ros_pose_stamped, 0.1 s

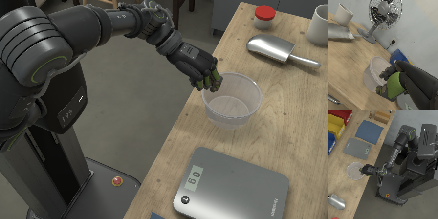R 389 184 80, 22 0 -98, 98 0 22, 24, tips 17 31 112, 25 69 114, 7 74 114, -12 46 63, -26 44 57. Camera 541 -370 696, -27 56 -79, 91 42 -1
pose: {position: {x: 0.3892, y: 0.1841, z: 0.0800}, orientation: {x: 0.703, y: 0.703, z: 0.076, w: 0.077}}
gripper: {position: 0.0240}
thumb: {thumb_x: 0.0170, thumb_y: 0.0311, thumb_z: 0.1118}
index: {index_x: 0.0252, index_y: 0.0687, index_z: 0.1136}
middle: {middle_x: 0.0067, middle_y: 0.0739, middle_z: 0.1135}
ring: {ring_x: -0.0120, ring_y: 0.0464, ring_z: 0.0627}
little: {little_x: -0.0258, little_y: 0.0438, little_z: 0.0570}

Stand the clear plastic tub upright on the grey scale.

pose: {position: {x: 0.3916, y: 0.1842, z: 0.0668}, orientation: {x: 0.703, y: 0.703, z: 0.076, w: 0.077}}
gripper: {position: 0.0147}
thumb: {thumb_x: 0.0173, thumb_y: 0.0405, thumb_z: 0.1095}
index: {index_x: 0.0247, index_y: 0.0640, index_z: 0.1132}
middle: {middle_x: 0.0067, middle_y: 0.0682, middle_z: 0.1126}
ring: {ring_x: -0.0121, ring_y: 0.0463, ring_z: 0.0622}
little: {little_x: -0.0259, little_y: 0.0437, little_z: 0.0571}
